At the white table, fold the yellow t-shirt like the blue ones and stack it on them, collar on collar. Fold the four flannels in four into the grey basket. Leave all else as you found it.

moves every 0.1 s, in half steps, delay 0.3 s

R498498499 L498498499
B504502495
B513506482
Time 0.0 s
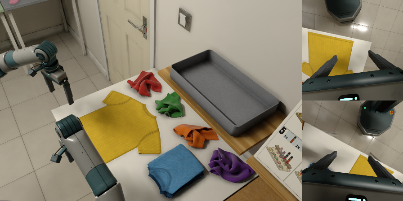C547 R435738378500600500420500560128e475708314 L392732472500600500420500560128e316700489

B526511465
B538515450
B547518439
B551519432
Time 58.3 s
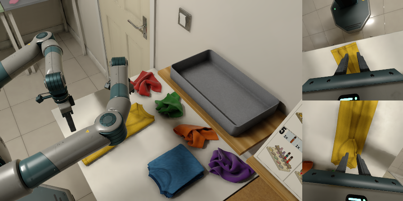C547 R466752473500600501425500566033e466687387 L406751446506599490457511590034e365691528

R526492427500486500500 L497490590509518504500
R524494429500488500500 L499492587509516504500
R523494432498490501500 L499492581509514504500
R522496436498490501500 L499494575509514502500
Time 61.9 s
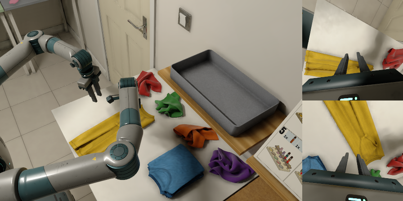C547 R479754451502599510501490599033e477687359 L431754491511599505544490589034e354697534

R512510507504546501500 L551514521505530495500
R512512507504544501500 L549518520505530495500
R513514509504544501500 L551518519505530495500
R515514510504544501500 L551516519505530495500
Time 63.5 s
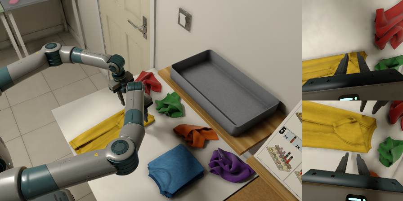C547 R492768462506599510576489564033e474694369 L470770497512599498577492564034e378705519

R537526546492500508500 L534514512493500506500
R531520537492500508500 L530512511493500506500
R521512525493498506500 L521508509
L511504503499500502500
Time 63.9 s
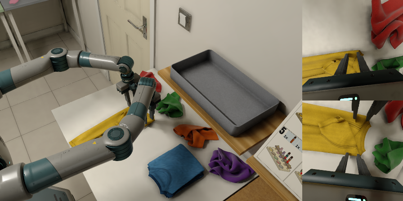C547 R499773471499600505577498564033e467700387 L477774499507600494577498564034e386707510

hold
hold
L498496499
hold
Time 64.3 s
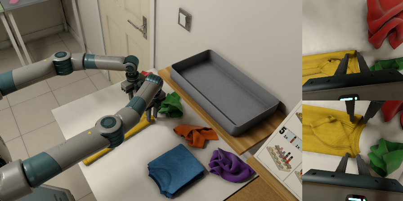C547 R501775474496600502576501565033e460702398 L479775500505600493577501564034e390707506

hold
hold
hold
R495498497 L496496499
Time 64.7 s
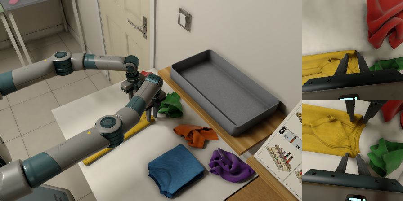C547 R501775474497600502576501565033e460702398 L479775500506600493577500564034e390707506

hold
hold
hold
hold
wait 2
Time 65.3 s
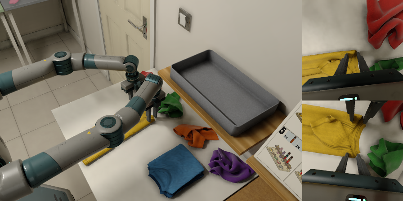C547 R501775474497600502576501565033e461702398 L479774500506600493577500564034e389707506

hold
hold
R495502495 L498502499
R492506494 L495508497499500498500
R490510492501502498500 L493512496
R490512494 L493514496
R491508496 L495508495498500499500
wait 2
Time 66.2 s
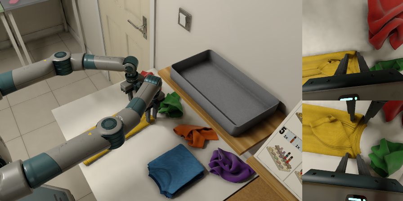C547 R500777474498600503577500564033e462703396 L478777500506600493577500564034e388709508

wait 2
L498498499
L498500499
R497502497
R497504497 L498502499
hold
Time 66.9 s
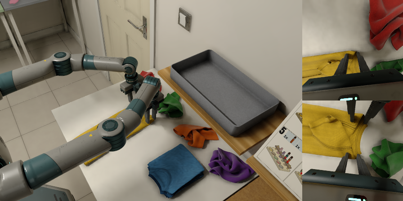C547 R500777474498600503577500564033e462703395 L478777500507599492577500564034e388709508

R498502499 L498502499
R498502499
R498504499 L499502496
hold
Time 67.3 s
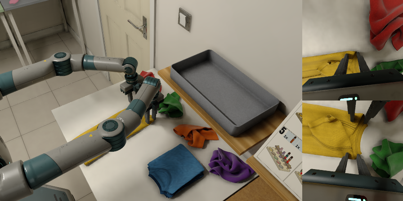C547 R500778474498600503577500564033e463703395 L478778500507599492577500564034e388710508

R497504495500500500494 L497500497502500499493
R492504494 L495500495
R492504492500500500490 L492502494500500500495
R492506492 L492502494
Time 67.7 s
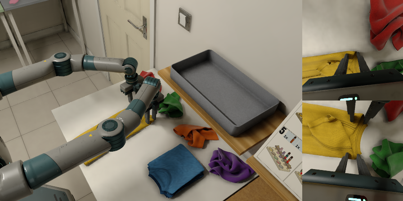C547 R500778474498600503577500564031e462704395 L478778500507599492577500564027e388710508

R492506494500500500494 L492502494500500500494
R492506494 L492502494
R492506494500500500495 L494502493500500500494
R492504492 L494502493
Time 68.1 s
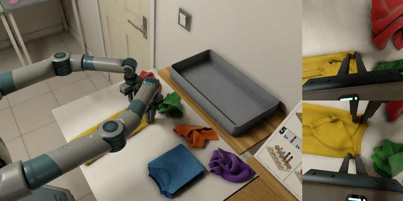C547 R499778473498600503577500564016e463703394 L477778499507599492577500564016e387710509

R492506494502500499496 L494502493500500500497
R492506494 L492502494
R494506493 L493504496
R494506493
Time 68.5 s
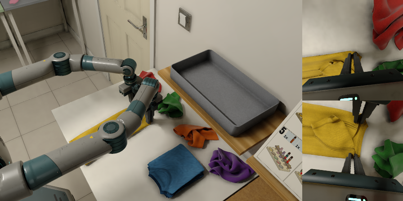C547 R498778472498600503577500564005e464703392 L477778498507599492577500564005e387710509

L496502499
hold
hold
L498504499
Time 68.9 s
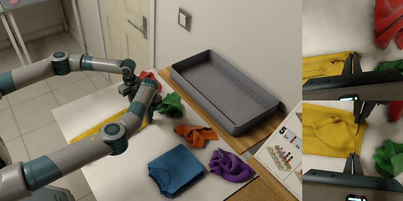C547 R497778472498600503577499564005e465703391 L476778498507599492577500564005e386711510

hold
R497504497 L498502499
hold
R497506497
hold
hold
L498504499
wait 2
L496502499
hold
R497508497 L498504499
L498504499
R497506497
hold
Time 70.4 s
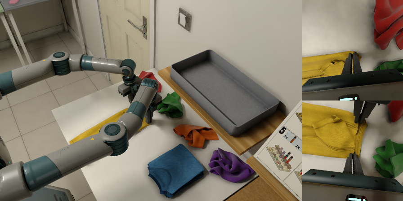C547 R497778472498600503577499564005e465703391 L476778497507599492576500564005e386711510

hold
R498508499
hold
R498506499 L498502499
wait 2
L498504499
hold
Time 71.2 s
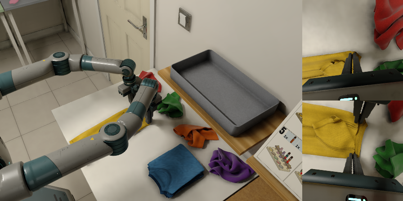C547 R497778472498600503577499564005e465703391 L476778497507599492577500564005e386711510

hold
hold
L498502499
hold
hold
L498504499
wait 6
L498502499
hold
hold
L498504499
hold
hold
hold
hold
L498502501
hold
L498504499
L498504499
hold
hold
hold
hold
hold
R497506497
R497502497501500498500 L496498499501500498500
R497496495503500495500 L495492497503500495500
R496486493506500492500 L493486498506500492500
R495478491508498492495 L491478496508500490500
R493470488510498489500 L488470495510500489500
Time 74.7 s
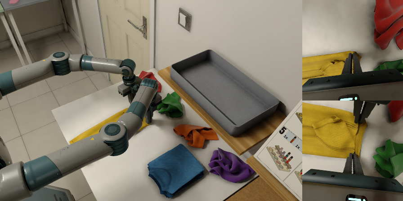C547 R497778472499600504577498564005e466703390 L476778497508599493577499564005e385711511

R491466488511500489500 L485466492511500487500
R488462487511500489500 L485464490511500487500
R488462485511500489500 L482464488511500487500
R486462485511500489500 L482462488509500487500
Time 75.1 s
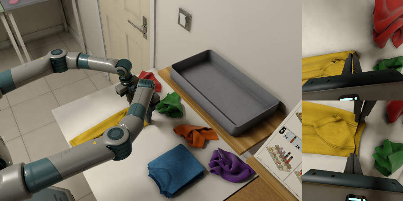C547 R496775470505599509576490564002e470700382 L474774497514599498576490564005e381709515

R484466486510500489500 L482462488510500489500
R486468485508500490500 L482466488508500490500
R486472487506500492500 L485472490508500492500
R489482490505500495500 L489482490
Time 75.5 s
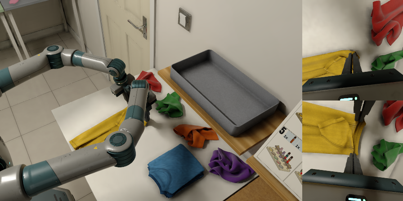C547 R494769468512598515575481563002e473695373 L472768495522598504575481563005e376706520

hold
hold
hold
hold
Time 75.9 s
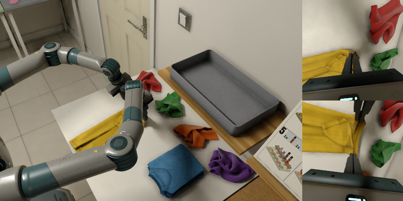C547 R493765466516597518574476563002e474693369 L470765494526596507574476563005e374705521

hold
R500498500
hold
hold
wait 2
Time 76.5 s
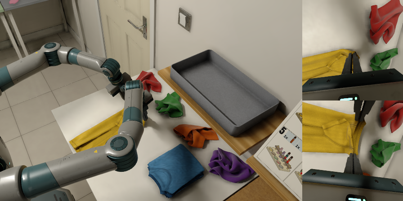C547 R493765467516597518574476563002e474693369 L470765494525596507574476562005e374705521

R497486495501500498500 L495486497501500498500
R494472491503500495500 L490474494503498497500
R489458489507500494500 L485460492505498495500
R484452486506500492500 L482452486506500492500e492474508
R478448481508500492500 L479448483508500492500e488472509
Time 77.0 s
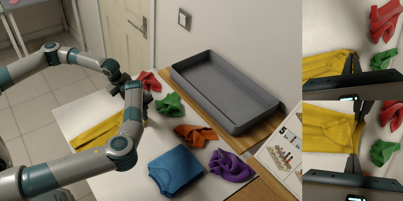C547 R493763466517597519574475562002e475692369 L469763493526596508574474563005e374704522

R475448478508500490500 L474448480510500491500e486472510
R472448474510500489500 L469450477510500491500e484472510
R467454471510500489500 L466454474510500489500
R465456468510500489500 L465458470510500489500
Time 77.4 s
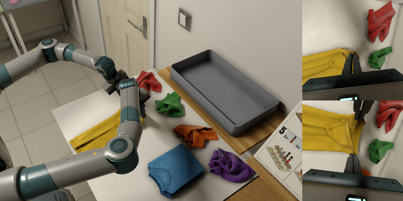C547 R489755463522595523572468561002e476687363 L466754491531594513572468561005e372699524

R462460467510500489500 L463462469510500489500
R462466467510500489500 L460466467510500489500
R460472467508500490500e503480466 L460472467508500490495
R463478471506500492500e502482470 L465478470508500492500
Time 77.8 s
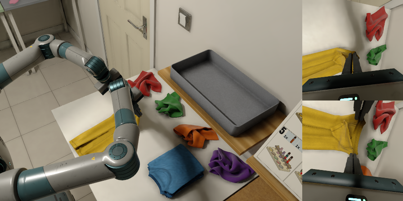C547 R484748459528592528570460559002e476684355 L461749487537591517570461560004e369695526

R468482473506500492500 L470484473507500494500
R479490483 L479490483
hold
hold
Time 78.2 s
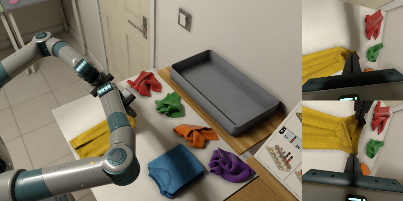C547 R478744454533589532568454557002e477680350 L455745482542588522568454558003e367693527

R498498499 L498498499
hold
hold
hold
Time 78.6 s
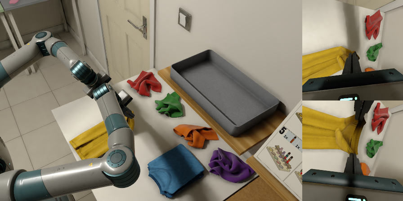C547 R477744453533588533567453557002e477680349 L454744481542588522567453557003e367692526

hold
B499500500
B490499500
R498498499 B475497500
B458495500
B448493500
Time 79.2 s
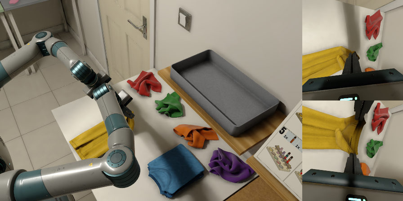C547 R477745453533588533568453557002e476680348 L453745480542588522568454557003e366692526

B444493500
B448493500
B459495500
B475497500
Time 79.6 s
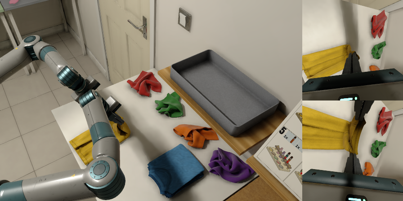C547 R458743437534588533567453557002e461680335 L435743465543588522567453557003e351692513

hold
hold
hold
hold
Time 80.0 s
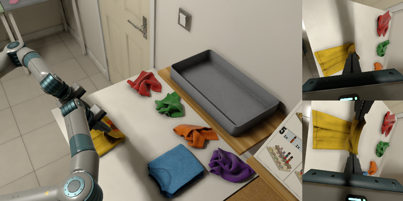C547 R452744432534588533567453557002e452680328 L428744459542588522567453557003e342693505

hold
hold
hold
hold
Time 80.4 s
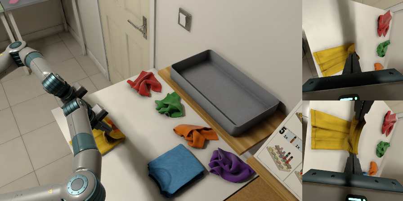C547 R452744432534588533567453557002e452680328 L429744460542588522567453557003e342692506

hold
hold
hold
R492502492501500498500 L492502492501500498500
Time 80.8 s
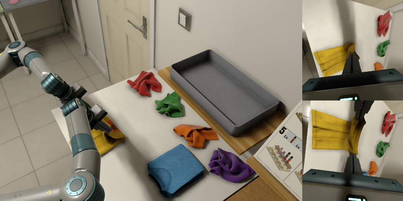C547 R452744432533588533567453557002e452680328 L429744460542588522567453557003e342692506

R484508488505500495500 L484508488505500495500
R476516480506500492500 L476516480506500492500
R471518477508500490500 L471518477508500490500
R468522473510500489500 L468522473510500489500
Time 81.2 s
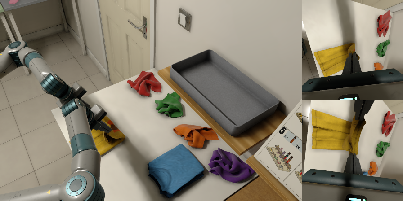C547 R451745431535587534567451556002e452680327 L428745459544587523567451556003e342693506

R467526470510500489500 L466526472511500489500
R465530468511500487500 L463530469511500489500
R462534467511500487500 L462532467511500487500
R462536467511500487500 L462536467511500487500
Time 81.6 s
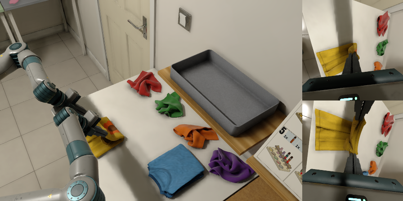C547 R446749427540583539563444554002e453683324 L423749454549583528563444554003e342695506

R460538467510500489500 L460540467510500489500
R462540467508500490500e502536501 L462540467510500489500
R461540469508500490500e504538501 L463542469508500492500
R463542471508500490500e503538505 L463542471508500492500
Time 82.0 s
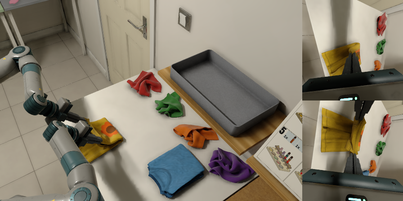C547 R440755421546577544559437550002e454689322 L417755449555577532559437550003e345700504

R466540474508500492500e502544506 L466542472508500492500
R471538477507500494500 L471538477
R476538480505500495500 L473538478505500495500
R479534483 L479534483
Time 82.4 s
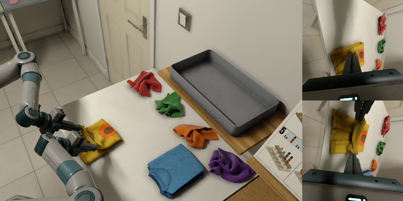C547 R435762417549573547556432548002e455695322 L412762445559573535556432547003e348707502

R482528486 L482528486503500497500
R487518491501502498500 L489518490
L493508496
hold
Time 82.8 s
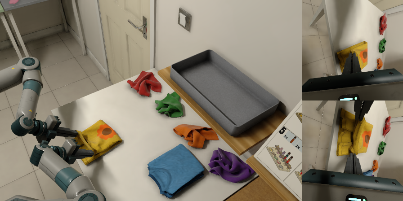C547 R431768414551571548554430546002e455702323 L408768442560571537554430546003e350713499

hold
hold
hold
hold
hold
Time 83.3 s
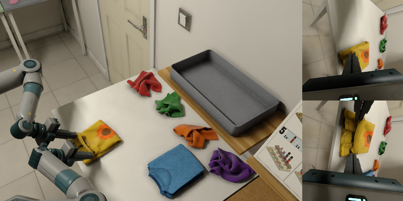C547 R431769414552571548554429545002e454703324 L407769441561570537554429545003e351714498

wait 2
R498502499 L498502499
R495506497 L495508497
R494512493 L493512496500498500500
R492514492 L490514494
R490514492 L490514492e505508497
R490514492 L490514492
R490512492 L490512492
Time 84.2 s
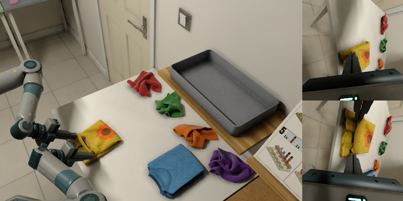C547 R430771413552571548554429545002e454705324 L407771441560570537554429546003e351715498

R492510492 L492510494
L493506496
hold
R498500499
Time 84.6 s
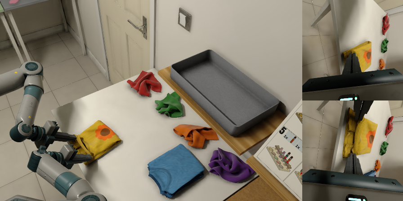C547 R429773412552571548554429545002e454708324 L405773439560570538554429546003e352717497

hold
hold
hold
R495492497499498502518 L495492495497500503517e499484504
R490486494495498505500 L492486492495502505500e501470504
